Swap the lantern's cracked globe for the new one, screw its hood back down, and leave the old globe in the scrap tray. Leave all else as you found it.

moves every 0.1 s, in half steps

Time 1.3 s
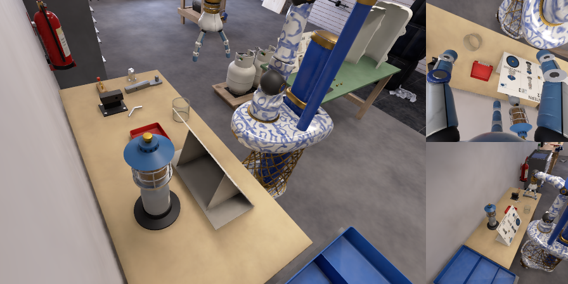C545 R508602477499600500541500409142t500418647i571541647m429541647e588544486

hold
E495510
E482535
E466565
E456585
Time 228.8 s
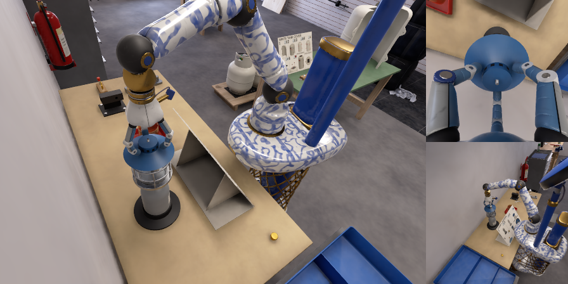C545 R469617361500600500541500409064t500460647i534520646m465521646e523544421

hold
hold
R500494500
R500490500
R502484501
R500480500
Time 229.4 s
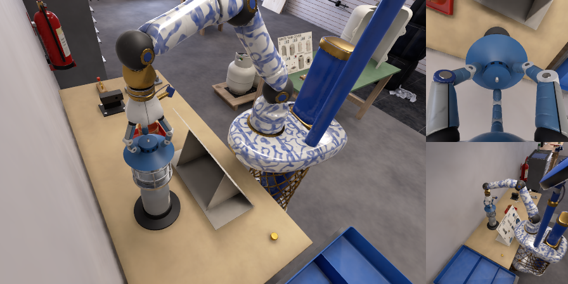C545 R469614361500600500541500409064t500460647i534520646m465521646e524543421

R499476502
R499476502
R500476500
R501480498
R500488500
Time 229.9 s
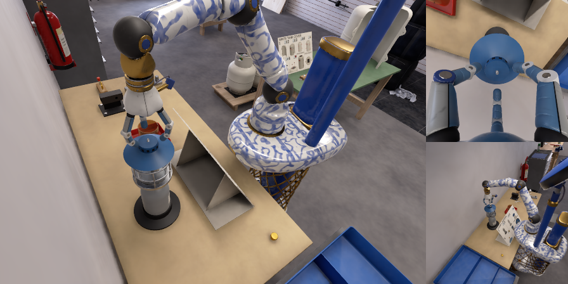C545 R469609361500600500541500409064t500460647i534520646m465521646e525543420

R500496500
hold
hold
R501488498t500503500i498499500m502498500
R501476498t500508500i493496500m507496500
R501468498t500502500i499499500m501499500
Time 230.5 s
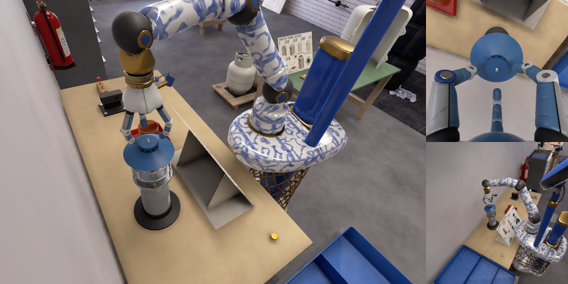C545 R469606361500600500541500409059t500463647i533519646m467519646e525543420

R502464499t500505499i493495499m507496499
R512462495t500502500i499499500m501499500
R523464492t500505500i496498500m504498500
R538476490i497498501m503498501
R553490488t500503500
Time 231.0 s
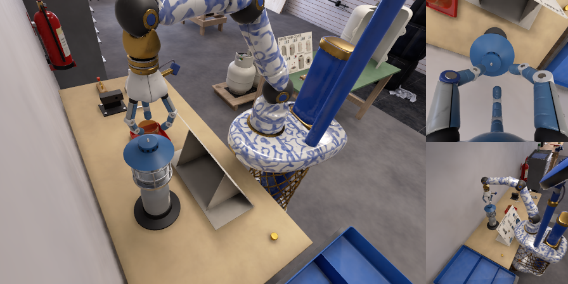C545 R474597359499600500541500409047t500469646i528516646m472516646e529540419

R566500485t500505498i494496498m506496498
R573508485t500512496i485492494m515491494
R579510485t500502500i496498499m504498499
R583508484t500497502i503502502m497502502
R586508482
